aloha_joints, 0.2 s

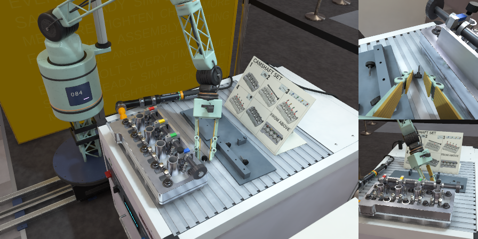R joints -36 56 103 -77 32 142, 801 353 32, 45 -31 -84, -57 -82 0, 40. Torso joints 143. Camera 1572 -217 995, -67 39 -63, 50 87 0
[-0.637, 0.986, 1.805, -1.340, 0.561, 2.486, 0.23, 0.143]

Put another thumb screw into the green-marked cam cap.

[-0.651, 0.993, 1.811, -1.380, 0.590, 2.550, 0.23, 0.143]
